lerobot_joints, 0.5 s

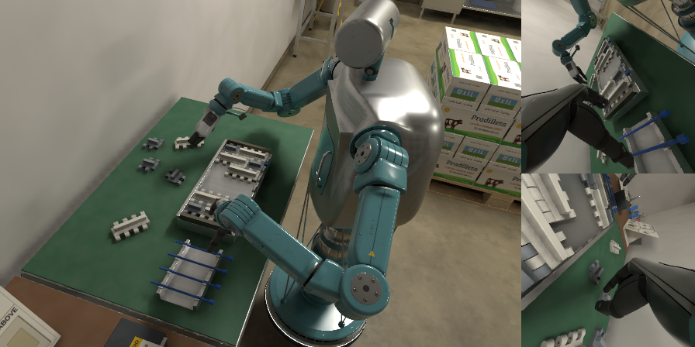R joints 38 24 -30 108 38 -72 -41, 551 -131 90, 49 -16 -86, 33 94 1, 10, tips 15 29 125, 16 64 125, 7 43 71. L joints 29 68 -23 120 91 -61 -65, 440 272 127, 42 1 -91, 0 100 1, 96, tips 15 12 123, 21 -106 124, 4 -106 125. Torso joints 315. Base. Camera 370 902 911, -4 -74 -67, -100 -2 8
{"right_j1.pos": 37.6, "right_j2.pos": 24.3, "right_j3.pos": -30.0, "right_j4.pos": 107.9, "right_j5.pos": 37.6, "right_j6.pos": -72.2, "right_j7.pos": -41.5, "right_grip.pos": 10, "right_thumb_x.pos": 15.2, "right_thumb_y.pos": 29.1, "right_thumb_z.pos": 124.7, "right_index_x.pos": 15.5, "right_index_y.pos": 64.5, "right_index_z.pos": 124.9, "right_middle_x.pos": 6.7, "right_middle_y.pos": 43.2, "right_middle_z.pos": 71.4, "left_j1.pos": 28.7, "left_j2.pos": 68.4, "left_j3.pos": -23.0, "left_j4.pos": 119.6, "left_j5.pos": 91.2, "left_j6.pos": -60.5, "left_j7.pos": -65.3, "left_grip.pos": 100, "left_thumb_x.pos": 15.2, "left_thumb_y.pos": 12.0, "left_thumb_z.pos": 123.1, "left_index_x.pos": 21.2, "left_index_y.pos": -105.7, "left_index_z.pos": 124.2, "left_middle_x.pos": 4.1, "left_middle_y.pos": -106.2, "left_middle_z.pos": 125.3, "t1.pos": 314.9, "forward.pos": 0.0, "left.pos": 0.0, "turn_left.pos": 0.0}

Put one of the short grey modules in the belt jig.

{"right_j1.pos": 51.1, "right_j2.pos": 21.1, "right_j3.pos": -29.6, "right_j4.pos": 73.6, "right_j5.pos": 48.3, "right_j6.pos": -58.9, "right_j7.pos": -62.2, "right_grip.pos": 10, "right_thumb_x.pos": 15.3, "right_thumb_y.pos": 29.2, "right_thumb_z.pos": 124.8, "right_index_x.pos": 15.4, "right_index_y.pos": 64.3, "right_index_z.pos": 124.9, "right_middle_x.pos": 6.6, "right_middle_y.pos": 43.2, "right_middle_z.pos": 74.0, "left_j1.pos": 28.7, "left_j2.pos": 68.4, "left_j3.pos": -23.0, "left_j4.pos": 119.6, "left_j5.pos": 91.3, "left_j6.pos": -60.5, "left_j7.pos": -65.3, "left_grip.pos": 100, "left_thumb_x.pos": 15.1, "left_thumb_y.pos": 11.9, "left_thumb_z.pos": 123.1, "left_index_x.pos": 21.2, "left_index_y.pos": -105.6, "left_index_z.pos": 124.3, "left_middle_x.pos": 4.1, "left_middle_y.pos": -106.1, "left_middle_z.pos": 125.3, "t1.pos": 314.9, "forward.pos": 0.0, "left.pos": 0.2, "turn_left.pos": 0.0}
